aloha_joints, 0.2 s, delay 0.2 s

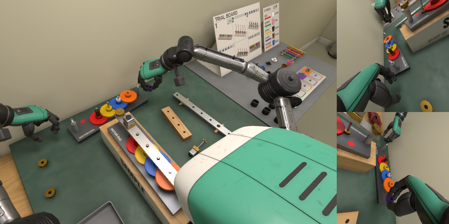R joints 136 45 -95 90 99 -63 -12, 654 -133 131, 23 -17 -96, 58 81 0, 10, tips 15 34 124, 24 60 126, 6 56 124, -10 43 56, -22 42 51. L joints 114 30 -65 35 104 -93 -66, 708 249 69, 0 0 -100, -25 97 0, 33, tips 15 -22 125, 24 -70 125, 7 -71 126, -10 -40 66, -21 -39 59. Torso joints 84. Base. Camera 201 189 621, 48 -46 -75, -62 -78 8
[1.990, 0.517, -1.137, 0.614, 1.820, -1.631, -1.155, 0.34, 0.015, -0.022, 0.125, 0.024, -0.070, 0.125, 0.007, -0.071, 0.126, -0.010, -0.040, 0.066, -0.021, -0.039, 0.059, 2.368, 0.783, -1.662, 1.576, 1.721, -1.102, -0.215, 0.10, 0.015, 0.034, 0.124, 0.024, 0.060, 0.126, 0.006, 0.056, 0.124, -0.010, 0.043, 0.056, -0.022, 0.042, 0.051, 0.084, 0.000, 0.000, 0.000]

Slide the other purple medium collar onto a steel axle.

[1.984, 0.515, -1.137, 0.610, 1.821, -1.629, -1.159, 0.34, 0.015, -0.022, 0.125, 0.024, -0.070, 0.125, 0.007, -0.071, 0.126, -0.010, -0.040, 0.066, -0.021, -0.039, 0.059, 2.402, 0.541, -1.739, 1.432, 1.555, -1.114, 0.172, 0.00, 0.015, 0.042, 0.122, 0.023, 0.055, 0.125, 0.006, 0.053, 0.123, -0.010, 0.043, 0.056, -0.022, 0.042, 0.052, 0.085, 0.000, 0.000, 0.000]
